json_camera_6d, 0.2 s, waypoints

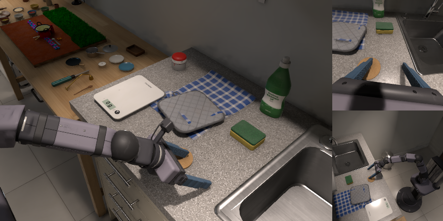R 80 163 837, 64 31 70, 45 59 -67, 110. Camera 703, 0 -74 -67
{"arm": {"position": [0.080, 0.163, 0.837], "rotation": [0.625, -0.743, -0.239, 0.449, 0.592, -0.669], "gripper": 0.110}}

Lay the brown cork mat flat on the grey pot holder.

{"arm": {"position": [0.078, 0.166, 0.841], "rotation": [0.625, -0.743, -0.237, 0.450, 0.592, -0.668], "gripper": 0.110}}
